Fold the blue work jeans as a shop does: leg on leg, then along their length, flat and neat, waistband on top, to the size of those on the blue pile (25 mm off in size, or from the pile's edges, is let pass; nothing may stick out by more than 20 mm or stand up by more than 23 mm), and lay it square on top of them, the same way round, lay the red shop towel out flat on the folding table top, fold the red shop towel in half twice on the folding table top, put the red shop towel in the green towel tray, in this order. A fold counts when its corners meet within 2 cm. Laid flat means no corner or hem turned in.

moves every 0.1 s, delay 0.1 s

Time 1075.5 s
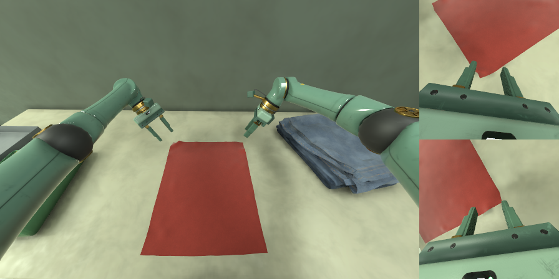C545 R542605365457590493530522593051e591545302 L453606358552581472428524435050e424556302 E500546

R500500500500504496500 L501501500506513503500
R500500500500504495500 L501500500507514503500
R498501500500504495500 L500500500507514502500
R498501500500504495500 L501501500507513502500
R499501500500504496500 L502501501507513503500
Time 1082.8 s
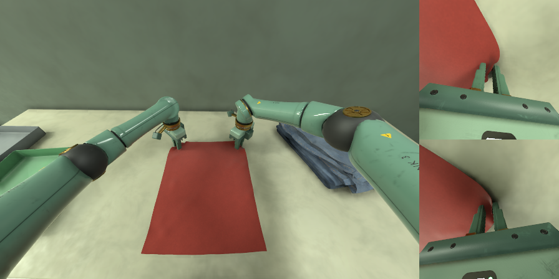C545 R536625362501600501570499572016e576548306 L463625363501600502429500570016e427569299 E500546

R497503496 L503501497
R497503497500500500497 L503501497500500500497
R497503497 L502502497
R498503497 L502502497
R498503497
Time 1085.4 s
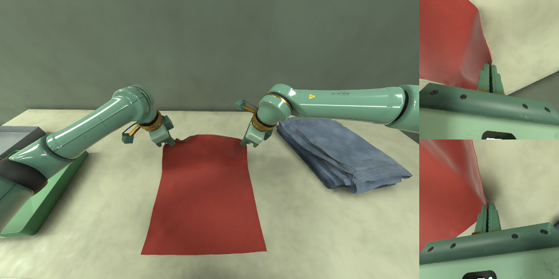C545 R535596341478594528540483590002e610530292 L466595343523593528459483590003e397566285 E500546

R501486480505493503500 L500485480506507497500
R501488482506493503500 L500487481506507497500
R500490485506493503500 L499489485505507497500
R500492489505493503500 L499492489505507497500
R500495493505494503500 L499494493505506497500
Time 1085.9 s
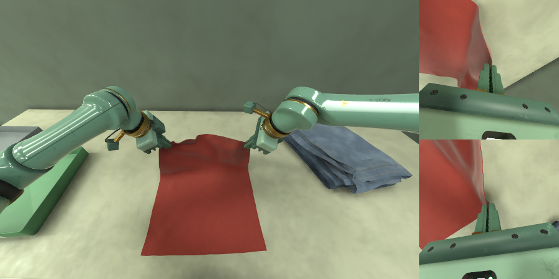C545 R535589332470589534530475592002e618530285 L466588333532588534469475592003e390566279 E500546

R500497496503496502500 L499497497
L499499499501501500500
hold
hold
hold
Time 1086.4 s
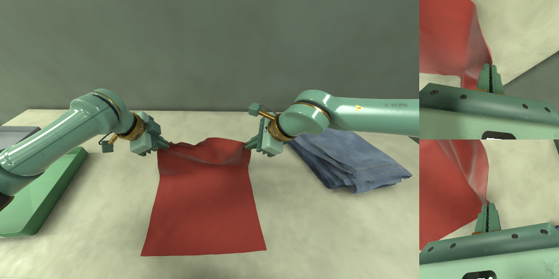C545 R535588330466587536526472592002e619531283 L465587332535586536473472592003e388567277 E500546

hold
hold
B492500500
B477500500
B462500500
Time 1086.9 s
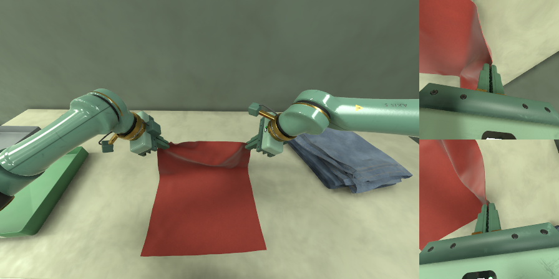C545 R535589330466587535526473593002e619531280 L465588332535587536473473592003e388567274 E500546

R500497495 B452500501
B449499501
B454499500
B465500500
B481500500
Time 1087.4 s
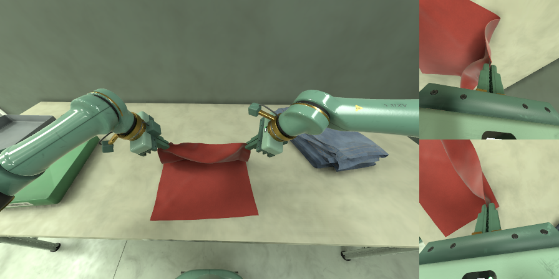C545 R535588331466587536526472592002e619531283 L465587332535586537473472592003e388567276 E500546

hold
hold
hold
hold
hold
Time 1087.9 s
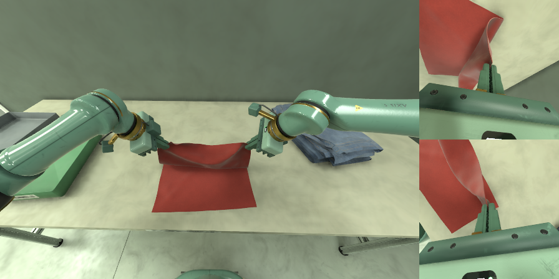C545 R535588331466587536526473592002e619531283 L465587332535586536473472592003e388567277 E500546

hold
hold
hold
hold
hold
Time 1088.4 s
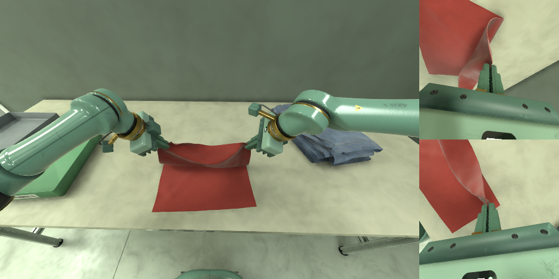C545 R535588331466587536526472592002e619531283 L465587332535586536473472592003e388567277 E500546

R502501496503496502500 L498501496503504498500
R503503493507492505500 L496503491507508495500
R504503490508490506500 L496504488509510494500
R504503490508490506500 L497504488509511494500
R503504491508490506500 L497505489508510494500
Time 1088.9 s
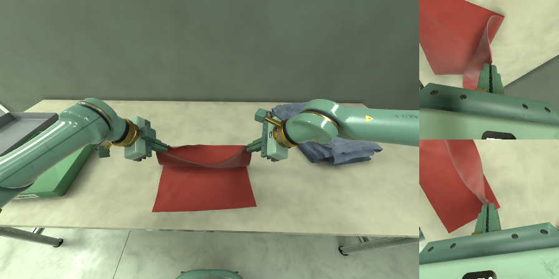C545 R537590328456581539518466592002e626535276 L464588329544580540481465592003e383571267 E500546

R503505492508490505500 L497506489508510494500
R502505491508490505500 L498506488508510494500
R501506491507491505500 L500505487507509495500
R501506490505493504500 L500506487505506496500
R501506490504495503500 L499508488503505497500
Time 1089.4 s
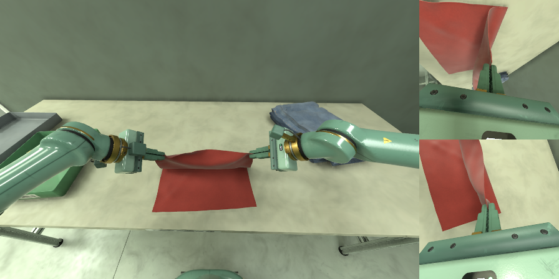C545 R538593323442571541506454589002e632540267 L464591322559570541493453588003e376573253 E500546

R501508489503496502500 L498509488503504498500
R500508489503496502500 L499509489503504498500
R500508489503496503500 L500508489503504498500
R501508489503496503500 L500508490503504498500
R500510489503496502500 L499508490503503498500
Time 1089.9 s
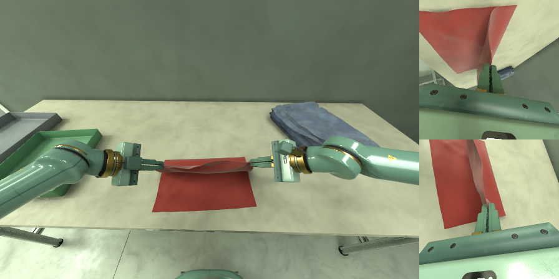C545 R538597318436565540502449586002e634543262 L463596316565565540498449586003e373572245 E500546

R499510489503497502500 L499508490503503498500
R499506493502498501500 L500506493
L500502497500501499500
hold
hold
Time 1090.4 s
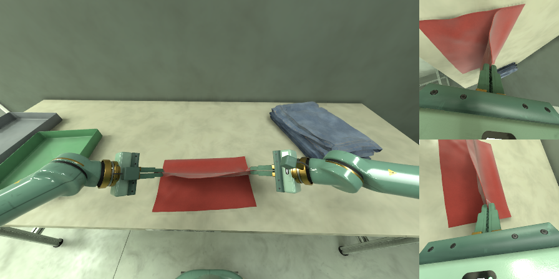C545 R538600314433563539500447585002e635545260 L463599313568562540500446584003e372570241 E500546

hold
hold
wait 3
R500505496 L501505496
R499511492 L501511492e501505492
R499513490 L501513490
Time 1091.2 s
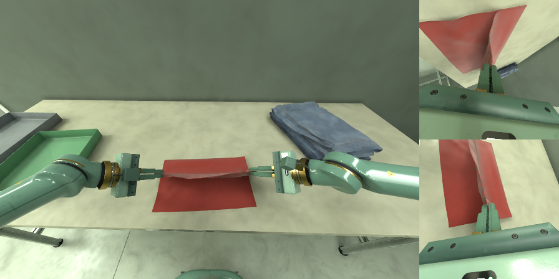C545 R538603313433563539500446584002e635546260 L463601311568562540499446584003e372571240 E500546

R499512490 L500512490
R500512492 L500513491
R500512493 L501513491
R500513493 L501513491
R501513492 L500512491
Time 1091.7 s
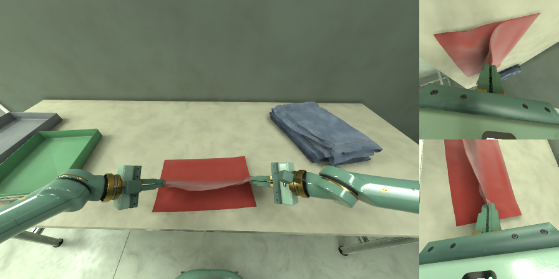C545 R538610309433563539500447584002e635550258 L464608307568562540499446584003e372573235 E500546

R501513492 L500512491
R500513492 L500513491
R499514493 L500514492
R500514494 L499514493
R500514494 L499513494
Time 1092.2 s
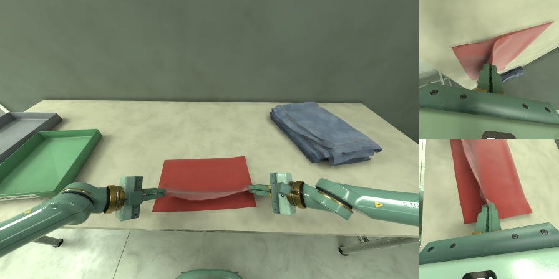C545 R538617305433563539500447585002e635554257 L464615303568562540499446584003e373574232 E500546

R500513494e499512494 L499513494
R500508496 L499508496
hold
R500500500
L500500500
hold
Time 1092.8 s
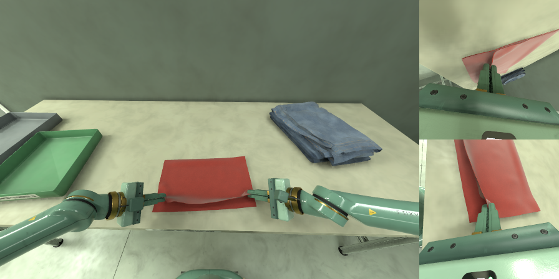C545 R538621304433563539500447585002e635558256 L463619301568562540499446584003e373575230 E500546

R500499500500500500515 L500500500500500500509
R500498502500500500510 L500498502
R500497505500500500507 L501497504500500500517
R500497506 L501496505
R501496505500500500512 L501496505500500500512
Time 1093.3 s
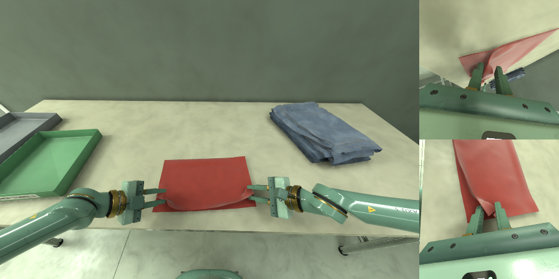C545 R538620306433563539500447585024e634557257 L464618303568562540500446584024e373575231 E500546

R500496505 L500496505
R500497505 L500496505
R500498503 L500498503
L499499501
R503499497 L496500498
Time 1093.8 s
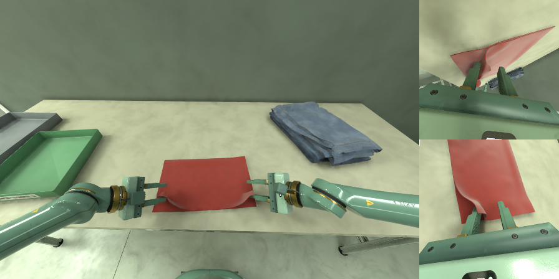C545 R538619307433563539500447585036e634556257 L464617304568562540500446584036e373575233 E500546

R507499495 L493500496
R510499493 L491499494
R511498492 L489499492
R512498492 L488498492
R513496492 L486495491
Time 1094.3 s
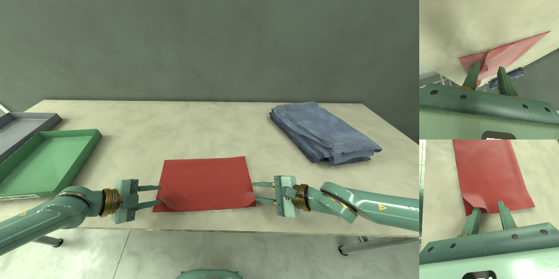C545 R543618304433563540500447584036e637553252 L458617301568562540499446584036e369567231 E500546

R515494491 L484492491
R516490491 L484488491
R516485491 L485484491
R514481492 L487482491
R512479493 L488480492
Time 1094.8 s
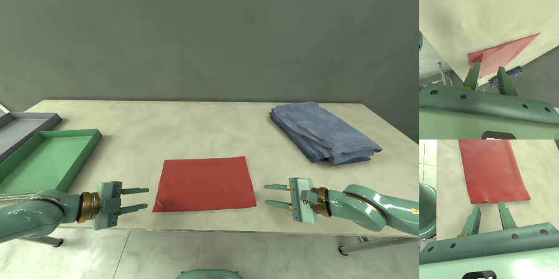C545 R551612300433563540500447584036e640545241 L450610297568562540499446584036e364542233 E500546

R510479494 L490480492
R506487497 L494487495
R502495499
hold
hold
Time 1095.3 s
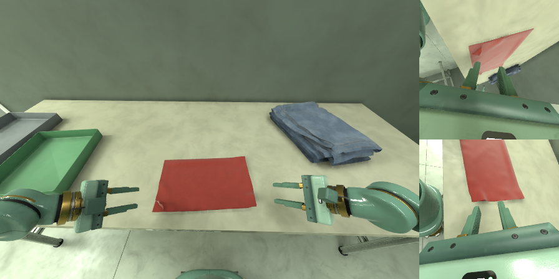C545 R554606298433563539500447585036e641542235 L448604295568562540499446584036e365527236 E500546

hold
R500500499
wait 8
L511501503501504505495e498518503
L519501506503508509490e496552493
L518501507503508510500e501586477
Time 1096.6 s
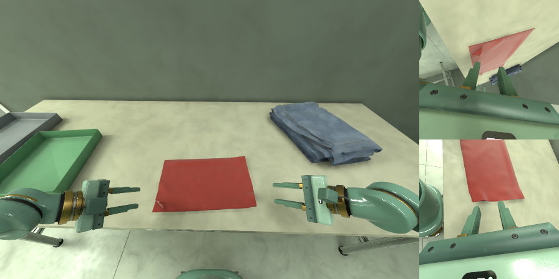C545 R554606298433563539500447585036e641542235 L451605296566565538505446584026e364537235 E500546

L516500505503509509495
L514502504502509510500
L517502506503510511495
L517501506503510512500
L515500506503509512495
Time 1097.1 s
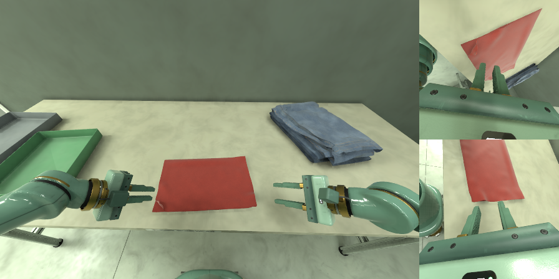C545 R554606298433563539500447585036e641542235 L460605299560574531529444578016e371571237 E500546

L513500506503509512500
L511502506503510511497
L509503506503510511500
L509503506503509511494
L508507506503507508500
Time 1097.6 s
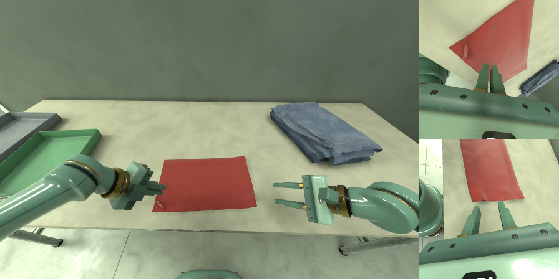C545 R554606298433563539500447585036e641542235 L467607302548584525554449567000e381580252 E500546

L507515507501504504500
L503522505
L499527501
L493523493e498507479
L488515486
